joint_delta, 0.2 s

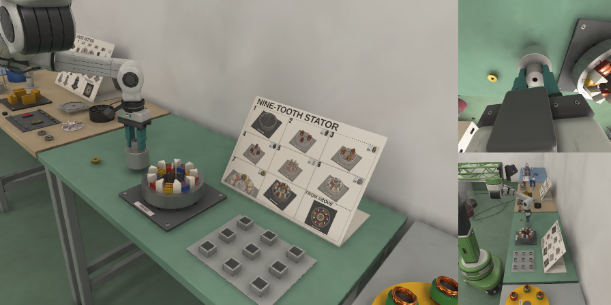R joints -86 74 111 121 -65 -81 -52, 619 116 97, 0 -1 -100, 21 -98 0, 33. Torso joints 564. Base. Camera -1 -755 616, 70 55 -46, 64 -77 5

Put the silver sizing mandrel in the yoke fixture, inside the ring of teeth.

R502537447537444466484467 T502 B500500500
